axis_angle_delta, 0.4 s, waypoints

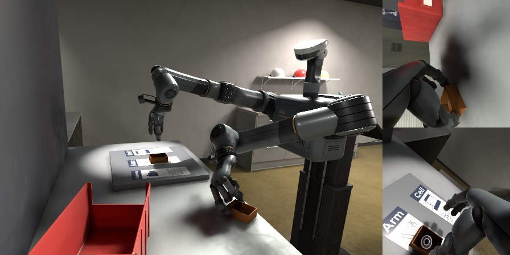R 694 -124 1191, 0 0 -100, 0 -100 0, 80, tips 17 -1 124, 28 95 125, 6 95 125, -17 95 121. L 552 274 1079, -34 55 -76, -85 -52 0, 29, tips 16 -13 124, 26 -73 125, 6 -44 66, -13 -41 58. Camera 887 806 1439, -34 -91 -22, -94 34 3

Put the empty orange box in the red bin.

right position: 0.0 0.0 0.0; gripper: 8.0; thumb: 0.0 0.0 0.0; index: 0.0 0.0 0.0; middle: 0.0 0.0 0.0; ring: 0.0 0.0 0.0
left position: 1.0 0.1 3.5; rotation: -0.52 0.68 0.52 0.2; gripper: 1.4; thumb: 0.2 -1.8 -0.3; index: -0.1 1.7 -0.4; middle: 0.0 -0.1 -0.2; ring: 0.0 0.0 0.0
